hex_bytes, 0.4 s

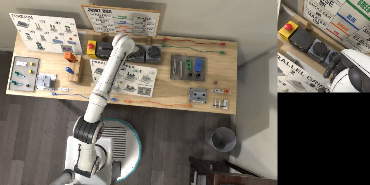R -91 1143 332, -7 86 -50, 13 50 85, 17, tips 24 39 155, 25 93 156, 9 62 105, -14 57 94, -30 55 85. Base. Camera 2205, 0 99 14, 100 0 0

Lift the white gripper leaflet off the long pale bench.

8077F78C67EF8077FCE0E800800800800800800800800800800800800800800800800800800
